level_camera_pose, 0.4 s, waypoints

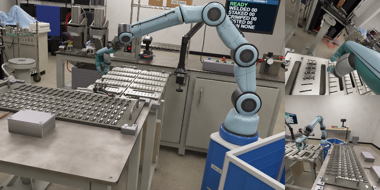R -189 376 1466, -2 100 9, -83 -7 55, 9, tips 18 36 148, 18 76 149, 8 50 87, -12 48 78, -25 47 70. Camera 1268, 3 32 95, 100 -9 0
R453594616498600509417493555009t500500500i500500500m500500500r500500500l500500500

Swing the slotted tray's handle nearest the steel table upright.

R453594596498598518453484587009t501500500m499501502r500500501l500500501
